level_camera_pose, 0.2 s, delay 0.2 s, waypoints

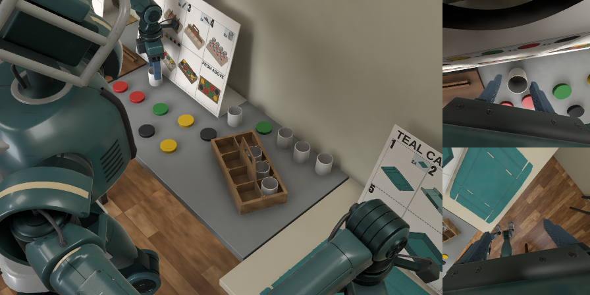R 201 781 399, 0 100 0, 8 0 -100, 110. L -199 1072 1345, 0 100 0, 32 0 -95, 60. Base. Camera 1124, 1 73 69, 100 -1 0
R550695350500600500508500400110 L450768586500600500532500405060 B500500500

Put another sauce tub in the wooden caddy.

L450769586500600500532500405060
